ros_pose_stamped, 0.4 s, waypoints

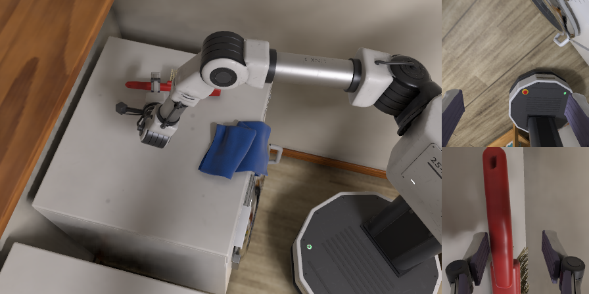R 470 -705 58, -37 -84 -39, -29 -29 91, 54. L 680 247 209, 0 0 -100, 0 -100 0, 96. Camera 667 10 1139, -22 -37 -90, -86 51 0
right_pose: {position: {x: 0.4698, y: -0.7050, z: 0.0584}, orientation: {x: 0.800, y: -0.230, z: -0.073, w: 0.549}}
right_gripper: {position: 0.0538}
left_pose: {position: {x: 0.6802, y: 0.2466, z: 0.2089}, orientation: {x: -1.000, y: 0.000, z: 0.000, w: 0.000}}
left_gripper: {position: 0.0960}

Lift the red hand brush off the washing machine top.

right_pose: {position: {x: 0.4708, y: -0.7032, z: 0.0604}, orientation: {x: 0.800, y: -0.230, z: -0.074, w: 0.549}}
right_gripper: {position: 0.0536}
left_pose: {position: {x: 0.6804, y: 0.2470, z: 0.2087}, orientation: {x: -1.000, y: 0.001, z: 0.000, w: 0.000}}
